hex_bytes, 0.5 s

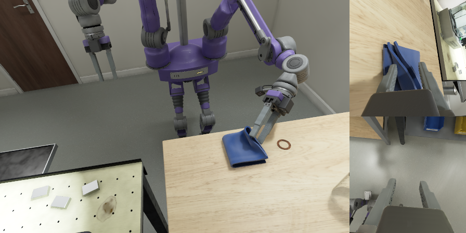R -294 374 617, 3 97 -26, -99 0 -10, 40. L 189 476 369, -58 49 -65, -59 -80 -8, 37. Camera 682, -8 70 71, 99 12 0

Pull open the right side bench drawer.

8008008008008008007EE6887E246CB05AB74C980E
